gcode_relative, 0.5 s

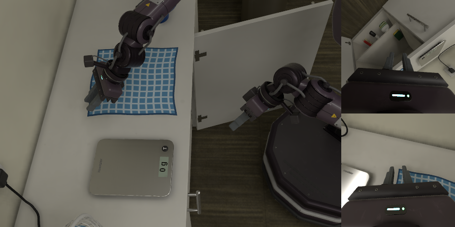R 693 -493 791, 64 -28 -72, -40 -92 0, 22. L 426 -161 758, 54 -30 -79, 84 16 51, 23. Camera 898 213 1734, -31 -45 -84, -75 66 -8

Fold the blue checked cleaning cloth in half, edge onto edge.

T2 G91 G1 X17.4 Y-63.9 Z21.8 A23.1 B-16.7 C-43.4 S23.2
